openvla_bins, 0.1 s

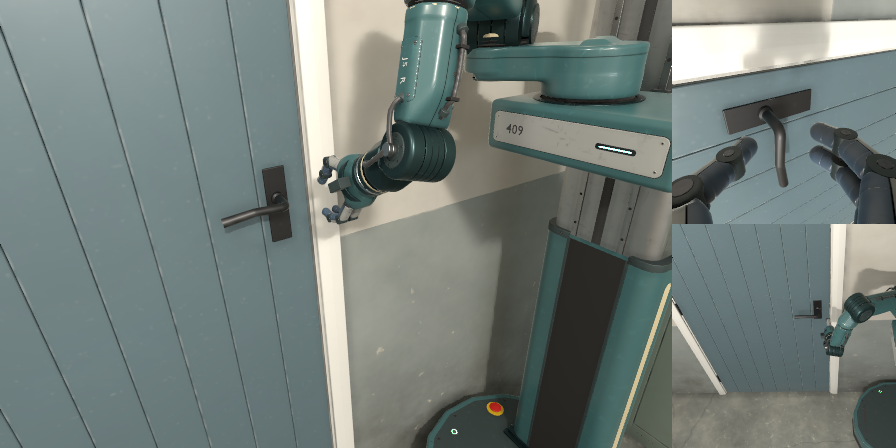R -13 -47 665, -46 15 87, 29 96 -1, 37, tips 0 -26 122, 10 25 123, -10 25 123. Camera 1296, -6 -90 -43

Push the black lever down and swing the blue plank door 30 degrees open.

121 134 124 138 124 132 96 128 128 128 128 128 128 128 128 128
